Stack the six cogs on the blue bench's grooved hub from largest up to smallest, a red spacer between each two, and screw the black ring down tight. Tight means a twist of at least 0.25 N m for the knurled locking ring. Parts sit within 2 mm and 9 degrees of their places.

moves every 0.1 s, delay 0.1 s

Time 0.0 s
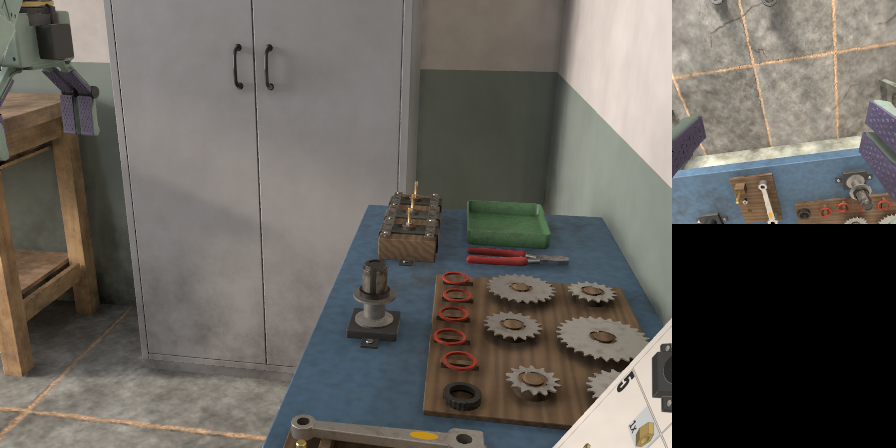C520 R416548439500600500533500594120e424530361

hold
B501501500
B503504500
B505509500
B508513500
B511518500
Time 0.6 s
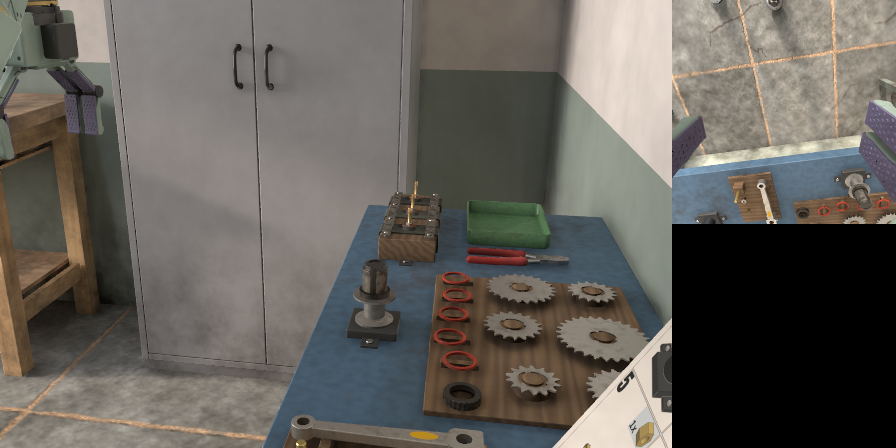C520 R418547441500600500533500594120e427530363

B513521500
B516525500
B517528500
B519532500
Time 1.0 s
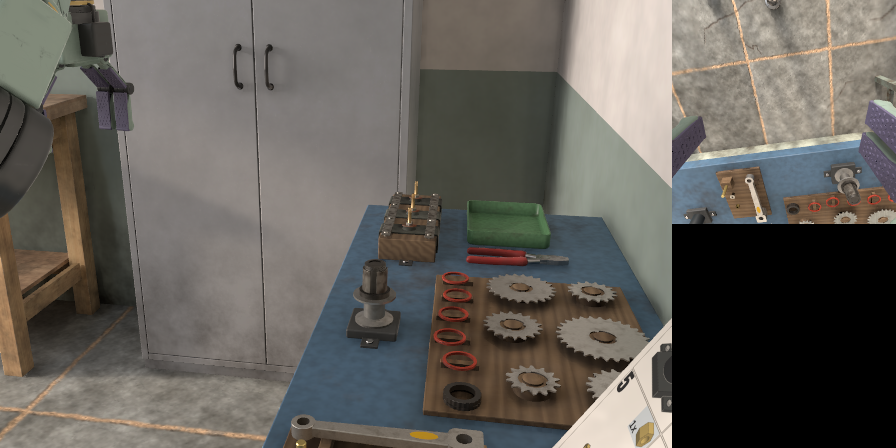C520 R427547448500600500533500594120e437530371

B521534501
B523537501
B524539500
B526541500
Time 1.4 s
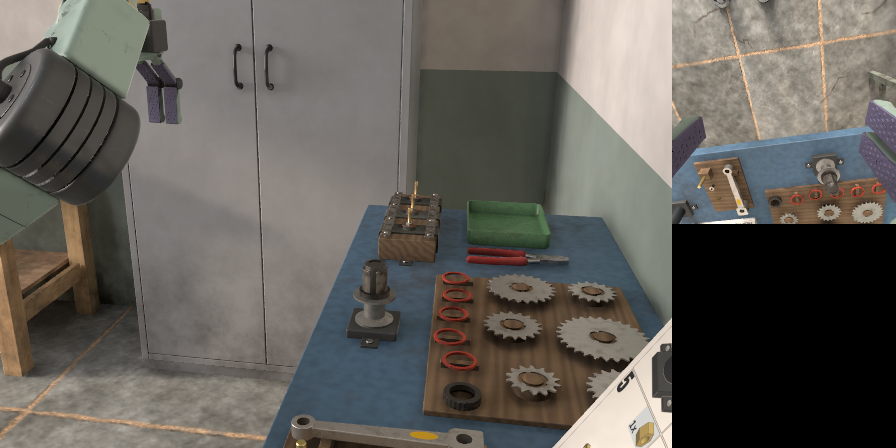C520 R442547460500600500533500594120e452530383

B526542500
B527543500
B526542500
B527543501
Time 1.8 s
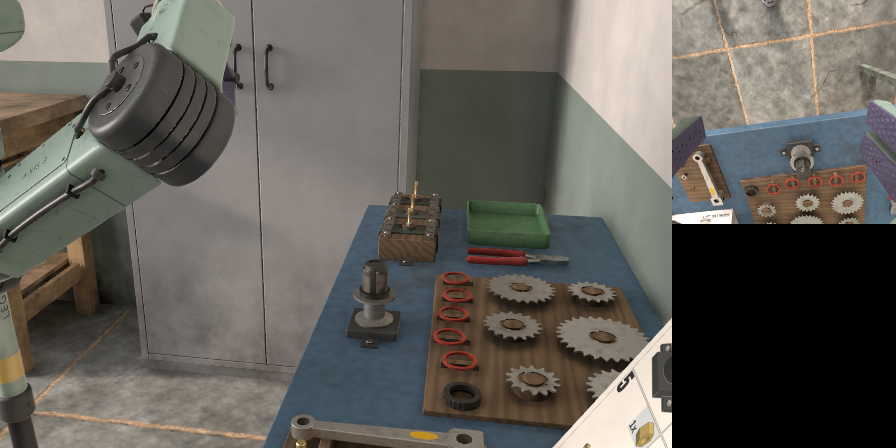C520 R457548472500600500533500594120e465530394

B526542501
B526542500
B525539500
B524538500
